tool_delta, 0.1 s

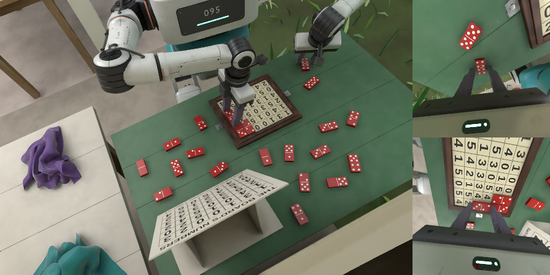R -6 757 483, -12 99 -6, 44 0 -90, 54. L 269 772 704, 2 93 36, -100 0 4, 41. Base. Camera 1574, -10 88 47, 99 12 0

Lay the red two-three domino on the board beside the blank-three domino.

R500500500500500500515 L500500500500500499460 B500500500
